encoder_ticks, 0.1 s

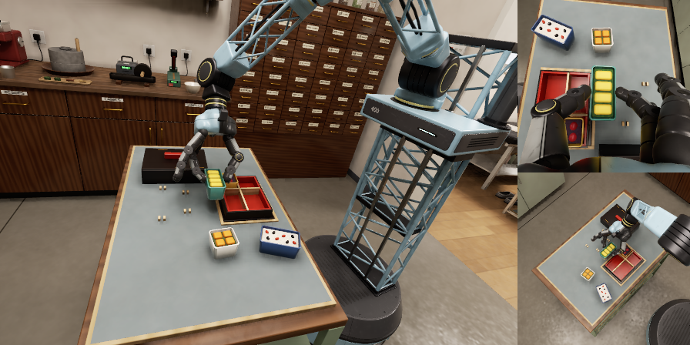R joints -11 58 -35 97 80 68 -58, 778 -3 119, 16 59 -79, 98 -20 4, 40, tips 0 -34 176, 30 95 176, 0 30 178, -30 95 176. Torso joints 649. Camera 1006 586 497, -46 -74 -49, -88 44 16
1928,2704,1652,3153,2962,2826,1385,40,0,-34,176,30,95,176,0,30,178,-30,95,176,649

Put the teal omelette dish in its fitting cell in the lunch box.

1910,2671,1650,3231,2962,2810,1353,26,0,-24,173,30,94,176,0,15,174,-30,95,176,649
